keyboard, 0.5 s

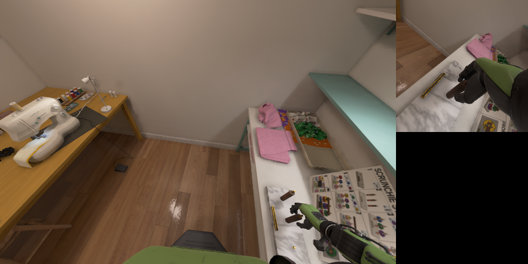R 455 716 114, 0 100 1, 4 -1 100, 31, tips 15 24 125, 24 69 125, 6 70 125, -10 40 66. Base. Head 5 48. Camera 1584, 0 74 67, 100 0 0

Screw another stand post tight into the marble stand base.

> s1 k1 e15 x30 thumb 4 31 -14 index -2 -14 -6 middle -1 -13 -7 ring -1 0 -3
